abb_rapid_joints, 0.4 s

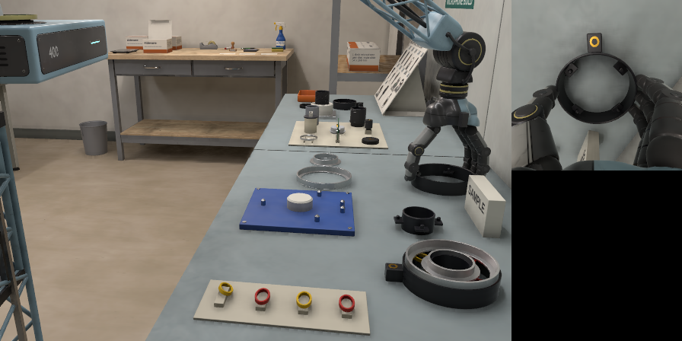R joints -21 81 -11 43 13 57 6, 929 263 39, 0 0 -100, 99 11 0, 136, tips 0 -80 177, 30 73 179, 0 79 178, -30 73 179. Torso joints 702. Base. Camera 489 -826 413, 0 95 -32, 100 0 -1
MoveAbsJ [-20.6,80.5,-10.6,43.3,12.5,56.9,5.8], vmax, fine, tool0;
g_MoveTo 135.7;
Set_thumb [0.0,-80.5,176.7];
Set_index [30.3,73.1,178.9];
Set_middle [0.0,78.5,178.2];
Set_ring [-30.3,73.0,178.7];
Set_torso [701.7];
Set_base [0.0,0.0,0.0];

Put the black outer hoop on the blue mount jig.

MoveAbsJ [-22.9,71.1,-13.3,59.4,16.4,50.9,10.1], vmax, fine, tool0;
g_MoveTo 120.7;
Set_thumb [0.0,-56.7,179.6];
Set_index [30.3,61.2,179.9];
Set_middle [0.0,63.1,180.2];
Set_ring [-30.3,60.8,179.7];
Set_torso [700.9];
Set_base [0.3,0.0,0.0];
